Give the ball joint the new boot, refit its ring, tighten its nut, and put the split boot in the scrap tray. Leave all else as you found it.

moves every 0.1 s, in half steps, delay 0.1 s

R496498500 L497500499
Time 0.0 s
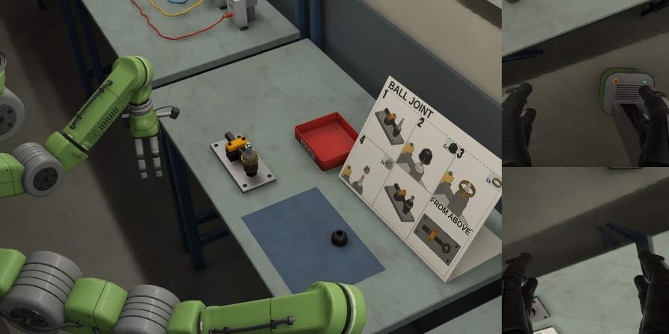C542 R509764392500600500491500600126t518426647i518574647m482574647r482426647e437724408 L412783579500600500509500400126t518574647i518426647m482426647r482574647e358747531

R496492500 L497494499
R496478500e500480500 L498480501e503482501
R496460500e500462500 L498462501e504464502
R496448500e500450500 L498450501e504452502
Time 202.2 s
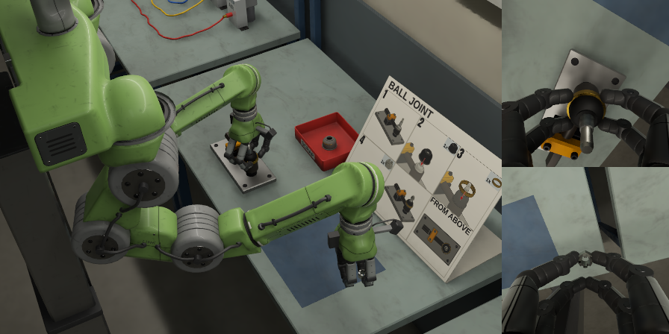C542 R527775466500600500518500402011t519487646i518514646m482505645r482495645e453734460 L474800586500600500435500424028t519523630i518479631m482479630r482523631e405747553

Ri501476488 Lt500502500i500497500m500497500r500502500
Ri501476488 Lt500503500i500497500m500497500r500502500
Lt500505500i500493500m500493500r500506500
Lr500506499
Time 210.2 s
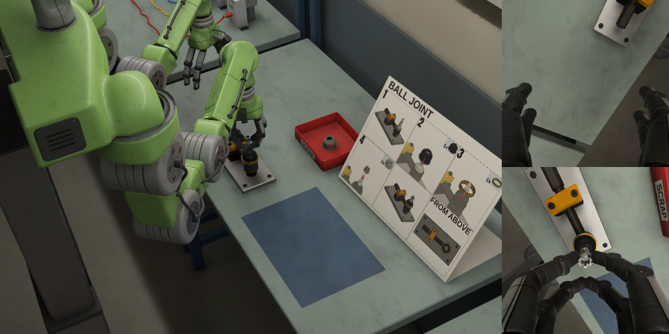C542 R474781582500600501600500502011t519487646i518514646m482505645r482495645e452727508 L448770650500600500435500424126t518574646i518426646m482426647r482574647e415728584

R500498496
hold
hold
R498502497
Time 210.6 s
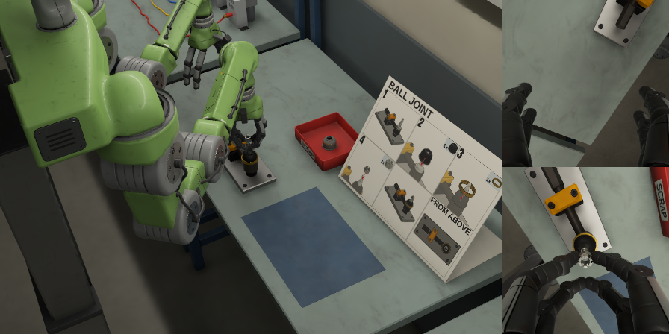C542 R474781582500600501600500502011t519487646i518514646m482505645r482495645e452727508 L449770650500600500435500424126t518574646i518426646m482426647r482574647e415728584

R497504495
R498504494
R500504496
R500504496
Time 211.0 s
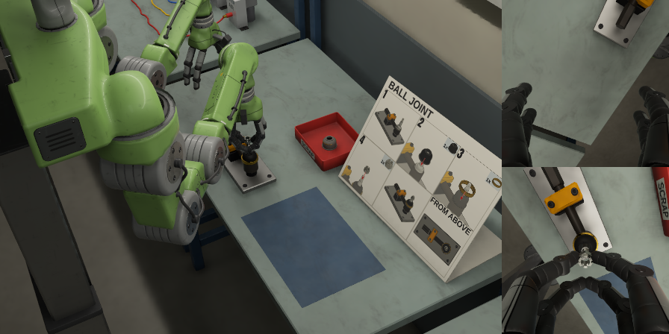C542 R474782582500600501600500502011t519487646i518514646m482505645r482495645e452727507 L449770650500600500435500424126t518574646i518426646m482426647r482574647e415728584

R500502496
hold
R501500497
hold
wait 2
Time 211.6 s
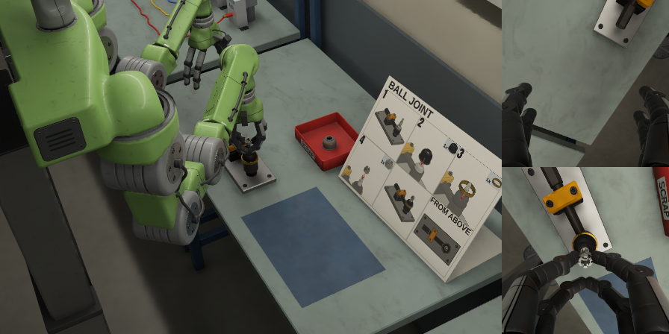C542 R474782582500600501600500502011t519487646i518514646m482505645r482495645e452728507 L449770650500600500435500424126t518574646i518426646m482426647r482574647e415728584

R498498497
hold
R498500497
R498502497
R498502497
R498502497
R500502496
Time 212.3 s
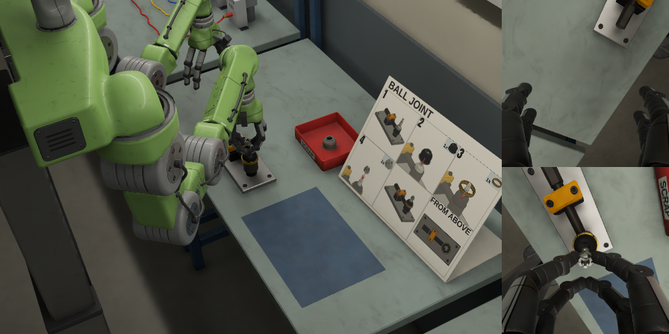C542 R474783581500600501600500502011t519487646i518514646m482505645r482495645e452728507 L449770650500600500435500424126t518574646i518426646m482426647r482574647e415728584

R500502496
R498502497
R498502497
R498502497
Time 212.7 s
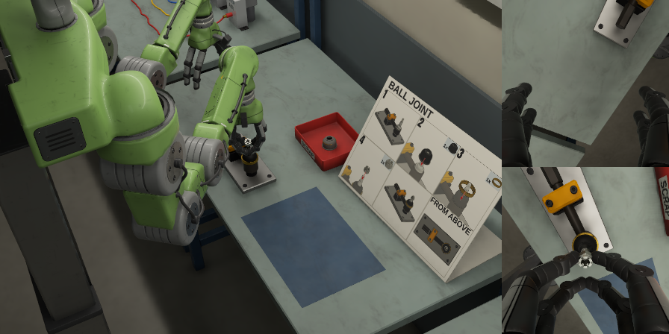C542 R474784582500600501600500502011t519487646i518514646m482505645r482495645e452728507 L449770650500600500435500424126t518574646i518426646m482426647r482574647e415728584

R498502497
R498502497
hold
R500500496
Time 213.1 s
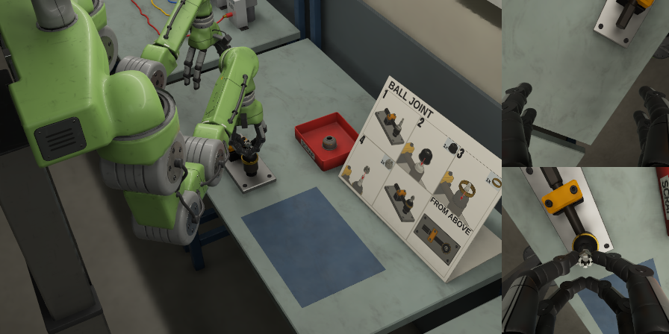C542 R474784582500600501600500502011t519487646i518514646m482505645r482495645e452729507 L449770650500600500435500424126t518574646i518426646m482426647r482574647e415728584

R500502496
hold
R500502496
R498502497
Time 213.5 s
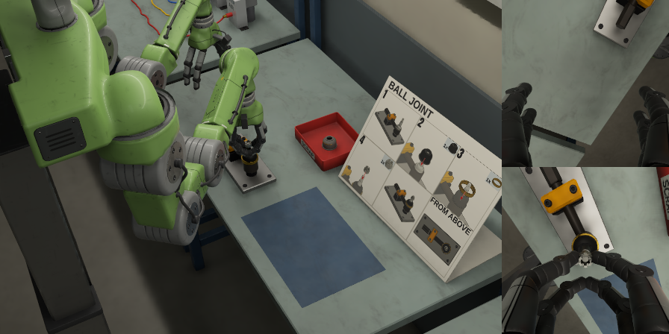C542 R474785582500600501600500502011t519487646i518514646m482505645r482495645e452729507 L449770650500600500435500424126t518574646i518426646m482426647r482574647e415728584

R498502497
R498502497t499515493i501477489
hold
R500502496
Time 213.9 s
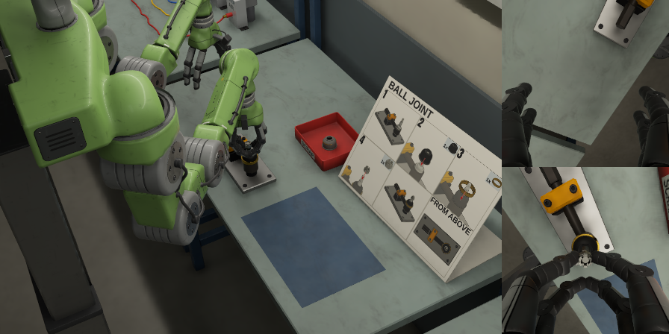C542 R474785582500600501600500502011t519487646i518514646m482505645r482495645e452729507 L449770650500600500435500424126t518574646i518426646m482426647r482574647e415728584

R498498497
hold
hold
hold
hold
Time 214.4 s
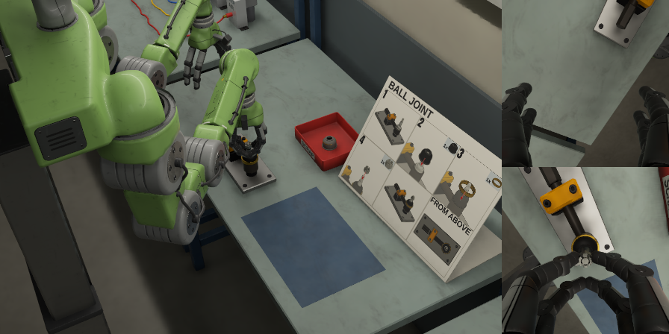C542 R474786582500600500600500502011t518487646i518514646m482505645r482495645e452729507 L449770650500600500435500424126t518574646i518426646m482426647r482574647e415728584

hold
R497496495500516500500
R494498494500532500500
R493500497500540500500
R493502497500540500500
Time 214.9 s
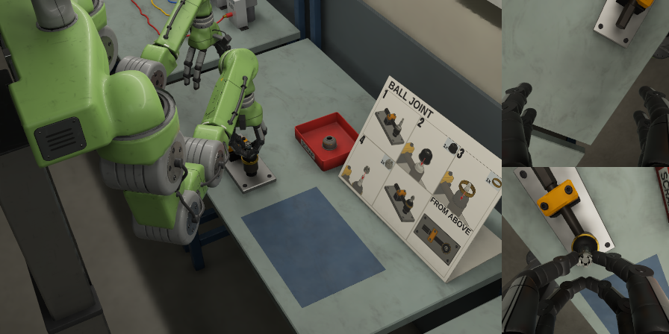C542 R473786582500600500599500487011t518487646i518514646m482505645r482495645e452730507 L448770650500600500435500424126t518574646i518426646m482426647r482574647e415728584

R493502497500540500500
R493500497500540500500
R493500497500540500500
R494500499500540500500
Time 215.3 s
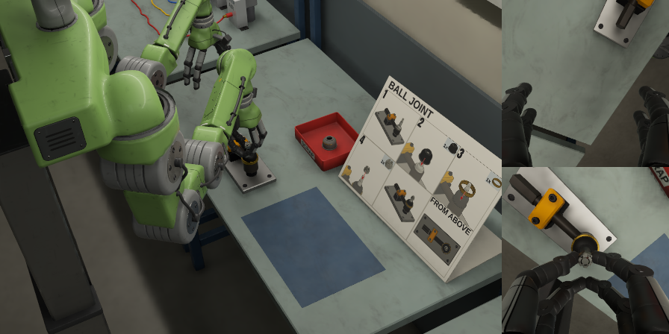C542 R472786582500600500593500463011t518487646i518514646m482505645r482495645e451731508 L449770650500600500435500424126t518574646i518426646m482426647r482574647e415728584

R494500499500540500500
R494500499500540500500
R496500500500540500500
R496500500500540500500
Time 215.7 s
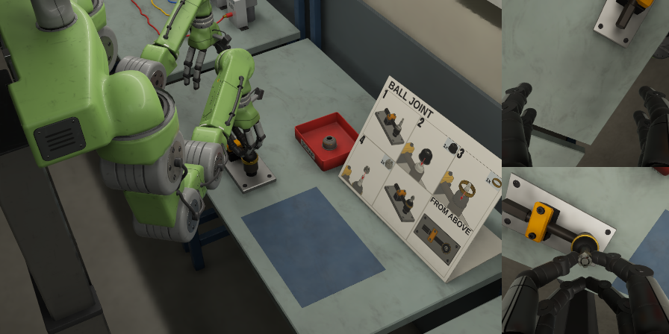C542 R471786583500600500578500438011t518486646i518513646m482505645r482495645e451732508 L448770650500600500435500424126t518574646i518426646m482426647r482574647e415728584

R496498500500540500500
R497498502500540500500
R497498502500540500500
R497498502500540500500
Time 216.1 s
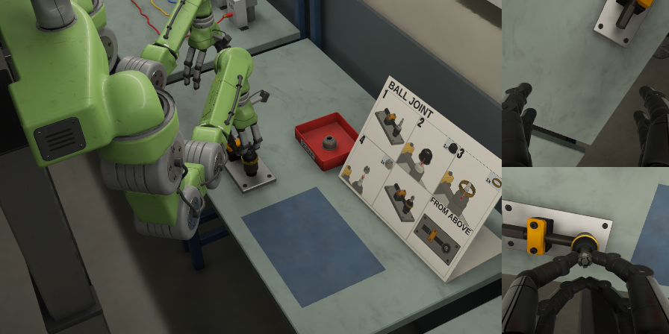C542 R470786584500600500557500418011t518486646i518514646m482505645r482495645e451733509 L449770650500600500435500424126t518574646i518426646m482426647r482574647e415728584

R497498502500540500500
R497498502502540499500
R497500502502540499500
R498498504500540500500
